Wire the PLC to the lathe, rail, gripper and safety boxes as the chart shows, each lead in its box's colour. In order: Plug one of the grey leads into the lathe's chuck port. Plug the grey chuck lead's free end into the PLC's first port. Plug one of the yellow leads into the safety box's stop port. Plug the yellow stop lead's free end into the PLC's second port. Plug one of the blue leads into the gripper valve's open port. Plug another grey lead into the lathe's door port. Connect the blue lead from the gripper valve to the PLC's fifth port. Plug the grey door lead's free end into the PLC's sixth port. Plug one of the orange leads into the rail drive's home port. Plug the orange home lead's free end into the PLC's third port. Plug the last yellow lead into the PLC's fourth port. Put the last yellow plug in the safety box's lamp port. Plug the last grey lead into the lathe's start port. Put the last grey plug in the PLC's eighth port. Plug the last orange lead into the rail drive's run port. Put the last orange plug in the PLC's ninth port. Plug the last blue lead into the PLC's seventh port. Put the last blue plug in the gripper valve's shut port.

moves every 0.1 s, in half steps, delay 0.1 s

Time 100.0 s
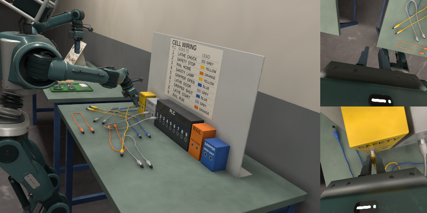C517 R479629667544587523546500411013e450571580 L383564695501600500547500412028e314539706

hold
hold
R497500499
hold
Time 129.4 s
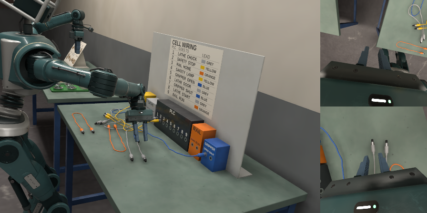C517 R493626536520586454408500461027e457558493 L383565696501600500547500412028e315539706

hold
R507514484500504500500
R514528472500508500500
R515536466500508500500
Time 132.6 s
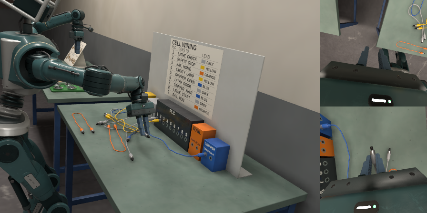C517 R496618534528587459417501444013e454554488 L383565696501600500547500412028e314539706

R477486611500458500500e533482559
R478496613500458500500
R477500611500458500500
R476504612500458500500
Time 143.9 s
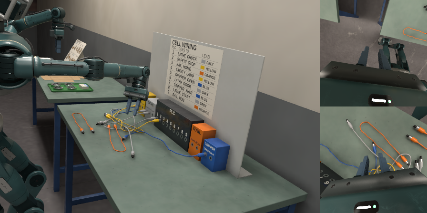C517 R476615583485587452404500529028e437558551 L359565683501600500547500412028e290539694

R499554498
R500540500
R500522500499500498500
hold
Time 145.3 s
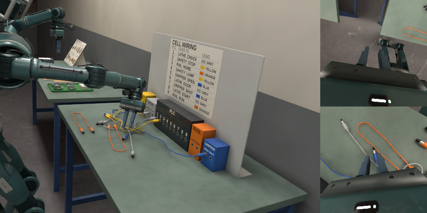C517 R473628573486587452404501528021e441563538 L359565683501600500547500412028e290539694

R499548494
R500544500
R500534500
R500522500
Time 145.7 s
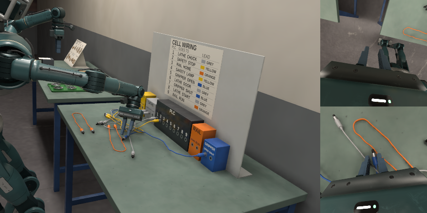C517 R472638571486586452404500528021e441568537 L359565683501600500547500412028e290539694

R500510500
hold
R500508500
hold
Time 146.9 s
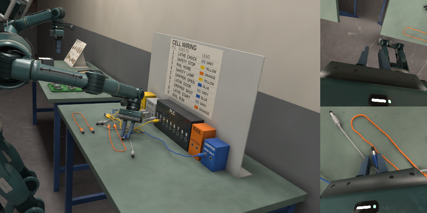C517 R473640572486586451404501528021e440569539 L359565683501600500547500412028e290539694

hold
hold
hold
hold
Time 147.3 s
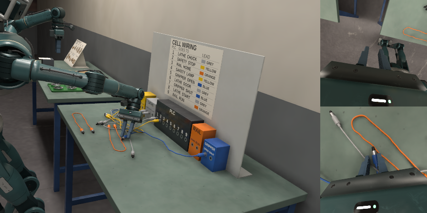C517 R473640572486586451404501528021e440569539 L359565683501600500547500412028e290539694

hold
hold
hold
hold
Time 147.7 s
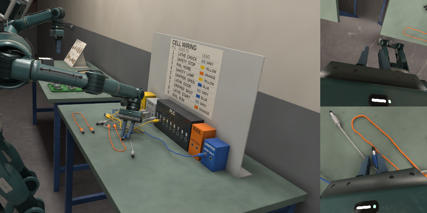C517 R473640572486586451404501528021e440569539 L359565683501600500547500412028e290539694

hold
hold
hold
hold
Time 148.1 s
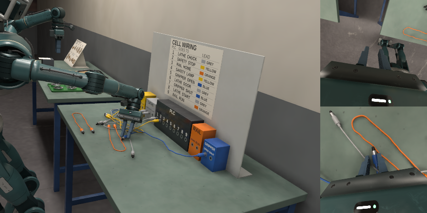C517 R473640572486586451404501528021e440569539 L359565683501600500547500412028e290539694

hold
hold
hold
hold
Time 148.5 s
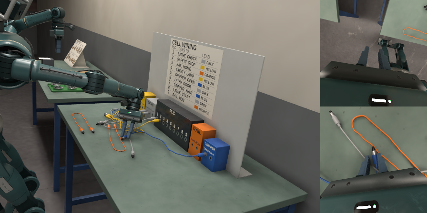C517 R473640572486586451404501528021e440569539 L359565683501600500547500412028e290539694

hold
hold
hold
hold
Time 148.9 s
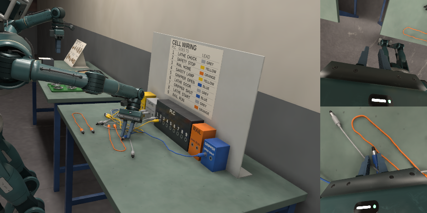C517 R473640572486586451404501528021e440569539 L359565683501600500547500412028e290539694

hold
hold
hold
hold
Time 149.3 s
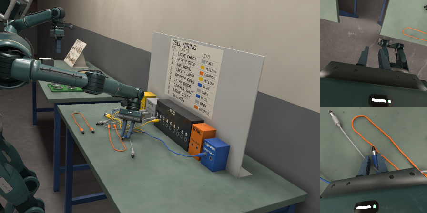C517 R473640572486586451404501528021e440569539 L359565683501600500547500412028e290539694

hold
hold
hold
hold
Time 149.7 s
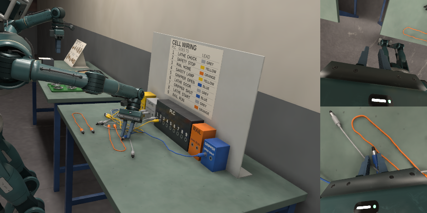C517 R473640572486586451404501528021e440569539 L359565683501600500547500412028e290539694

hold
hold
hold
hold
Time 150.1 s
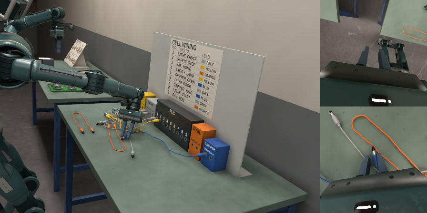C517 R473640572486586451404501528021e440569539 L359565683501600500547500412028e290539694

hold
hold
hold
hold
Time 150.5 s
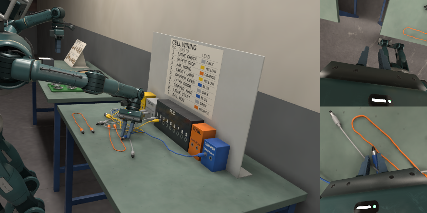C517 R473640572486586451404501528021e440569539 L359565683501600500547500412028e290539694

hold
hold
hold
hold
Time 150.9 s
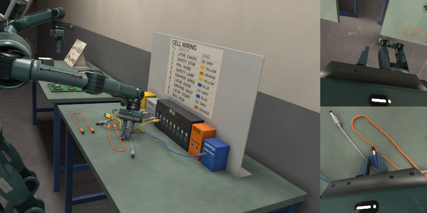C517 R473640572486586451404501528021e440569539 L359565683501600500547500412028e290539694

hold
hold
hold
hold
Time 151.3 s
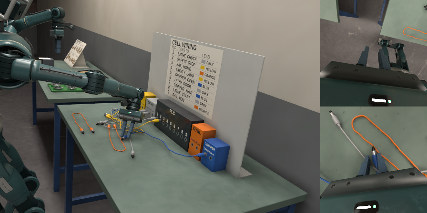C517 R473640572486586451404501528021e440569539 L359565683501600500547500412028e290539694

hold
hold
hold
hold
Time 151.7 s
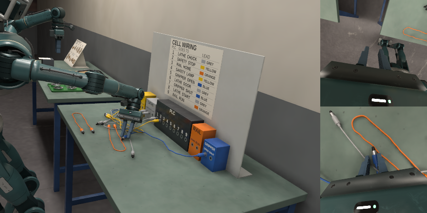C517 R473640572486586451404501528021e440569539 L359565683501600500547500412028e290539694

hold
hold
hold
hold
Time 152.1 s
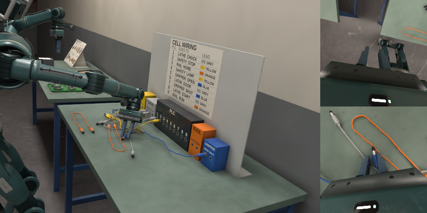C517 R473640572486586451404501528021e440569539 L359565683501600500547500412028e290539694

hold
hold
hold
hold
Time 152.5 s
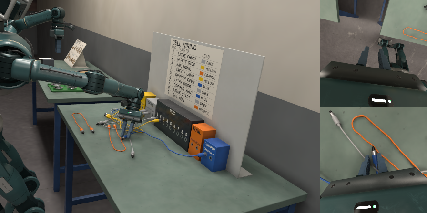C517 R473640572486586451404501528021e440569539 L359565683501600500547500412028e290539694

hold
hold
R497502502503500501479
R495502503
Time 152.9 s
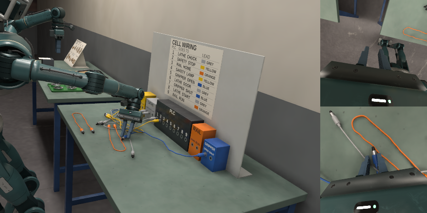C517 R473640572486586451404501528021e440569539 L359565683501600500547500412028e290539694

hold
hold
hold
hold
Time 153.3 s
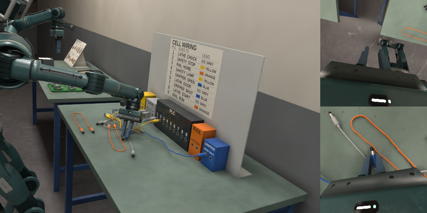C517 R472640572486587452404501528013e440569539 L359565683501600500547500412028e290539694

hold
R498482501500496500500
R500464500500488500500
R506456499500474500500
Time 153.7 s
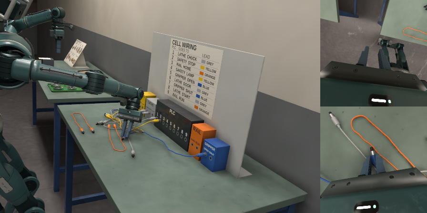C517 R472639572487587452404500527013e440568538 L359565683501600500547500412028e290539694

R509460500499458503500
R513458499498446501500
R519456501500438500500
R524456502500434500500
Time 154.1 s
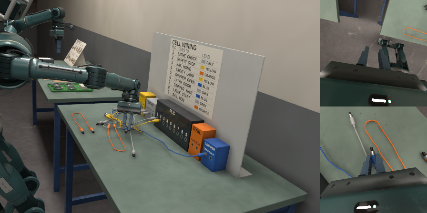C517 R474629572501587450400500497013e442562534 L359565683501600500547500412028e290539694

R528458505500434500500
R535462506500434500500
R542468506500434500500
R548478508500434500500
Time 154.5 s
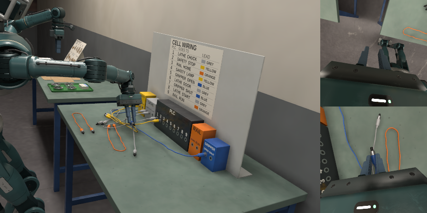C517 R480620573526587457414500449013e443554527 L359565683501600500547500412028e290539694

R552486510500434500500
R552496510500434500500
R553502509500432500500
R552506512500432500500e498498464
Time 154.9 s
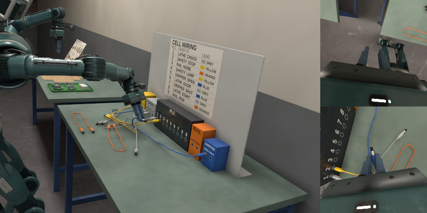C517 R492617575543587475450500413013e443551520 L359565683501600500547500412028e290539694

R549510514500434500500e499498473
R546514518500434500500e498510471
R541520516500434500500e499520473
R537524516500436500500e500520484
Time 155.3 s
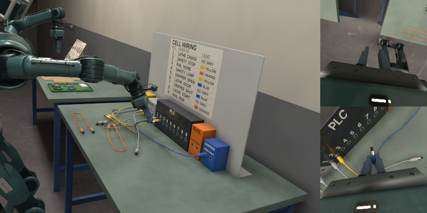C517 R502619579550587500500500400013e443552513 L359565683501600500547500412028e290539694

R532524516500444500500
R527522515500458500500
R522524511500470500500
R520528512500484500500
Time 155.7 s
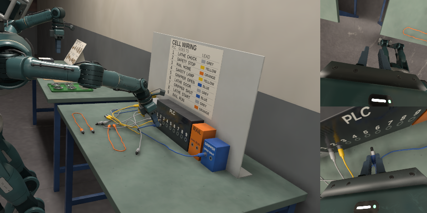C517 R510624582546587520540500408013e443556511 L359565683501600500547500412028e290539694

R520526512
R511518508
hold
hold
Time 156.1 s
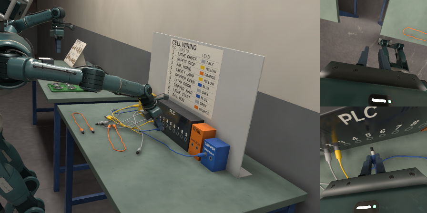C517 R514629584544587523547500411013e443560515 L359565683501600500547500412028e290539694

R501500497
hold
hold
hold
